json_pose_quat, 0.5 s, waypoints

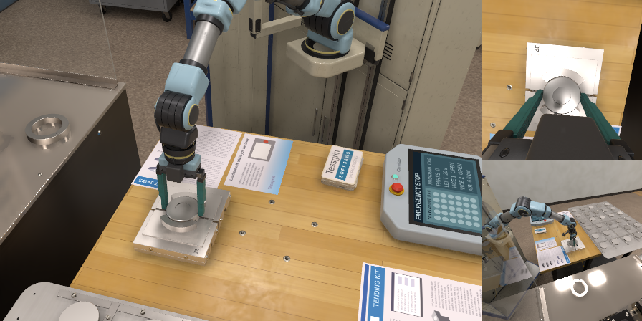R 451 -749 58, 10 -9 -99, -71 -71 -1, 75. Camera 1144 -999 847, -64 37 -67, 51 86 -1
{"arm": {"position": [0.451, -0.749, 0.058], "rotation": [0.022, 0.921, -0.383, 0.064], "gripper": 0.075}}

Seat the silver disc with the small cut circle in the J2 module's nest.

{"arm": {"position": [0.451, -0.749, 0.057], "rotation": [0.026, 0.921, -0.383, 0.064], "gripper": 0.080}}
